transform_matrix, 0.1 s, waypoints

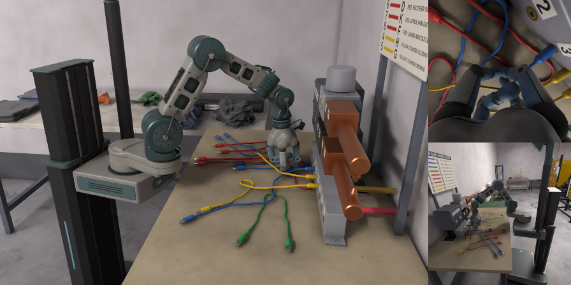R 550 198 21, 8 2 -100, 20 -98 0, 5, tips 0 -12 157, 13 0 158, 0 12 158, 23 0 98. Base. Camera 758 -962 601, -35 86 -38, 93 36 -2
matrix: 0.976 0.200 0.084 0.550 0.200 -0.980 0.018 0.198 0.086 -0.001 -0.996 0.021; gripper: 0.005; thumb: 0.000 -0.012 0.157; index: 0.013 0.000 0.158; middle: 0.000 0.012 0.158; ring: 0.023 0.000 0.098
base: 0.000 0.000 0.000

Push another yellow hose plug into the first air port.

matrix: 0.974 0.200 0.108 0.536 0.199 -0.980 0.021 0.193 0.110 0.001 -0.994 0.016; index: 0.012 0.000 0.158; ring: 0.023 0.000 0.099
